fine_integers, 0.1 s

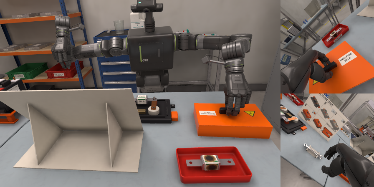R 342 -440 191, 0 0 -100, 100 1 0, 28, tips 15 25 124, 24 68 126, 6 69 126, -10 40 66, -21 39 59. L 656 271 70, 0 0 -100, -99 12 0, 24, tips 15 -28 125, 23 -66 125, 6 -66 125, -10 -40 66, -21 -39 60. Base. Camera 1242 -24 467, -89 -5 -46, -2 100 -8
34248,-44012,19120,-22104,-22310,-8,2813,1489,2527,12417,2409,6826,12593,641,6855,12553,-970,3991,6569,-2136,3914,5933,65559,27143,7019,-20782,23523,-60,2366,1524,-2761,12465,2339,-6611,12545,612,-6643,12499,-993,-4019,6601,-2142,-3915,5963,0,0,0

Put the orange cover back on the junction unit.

34215,-44016,19128,-22108,-22315,-8,2816,1483,2528,12413,2412,6905,12597,644,6841,12548,-973,3983,6570,-2091,3926,5944,65532,27133,7072,-20787,23521,-61,1732,1524,-3261,12365,2340,-6368,12527,612,-6543,12499,-997,-4024,6610,-2114,-3918,5979,-13,5,-4
